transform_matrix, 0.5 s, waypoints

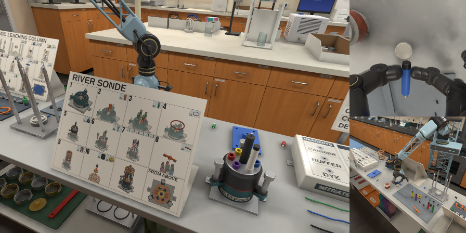R 706 -252 53, 1 -1 -100, -93 38 -1, 11, tips 0 -21 158, 30 100 173, 0 14 160, -30 101 173. Base. Camera 3 -413 480, 86 6 -51, 11 -99 6
matrix: -0.377 -0.926 0.010 0.706 -0.926 0.377 -0.008 -0.252 0.004 -0.013 -1.000 0.053; gripper: 0.011; thumb: 0.000 -0.021 0.158; index: 0.030 0.100 0.173; middle: 0.000 0.014 0.160; ring: -0.030 0.101 0.173
base: 0.000 0.000 0.000

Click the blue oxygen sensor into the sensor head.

matrix: -0.325 -0.946 0.010 0.712 -0.946 0.325 -0.008 -0.228 0.004 -0.013 -1.000 0.034; gripper: 0.000; thumb: 0.000 -0.018 0.157; middle: 0.000 0.009 0.158; ring: -0.030 0.100 0.173
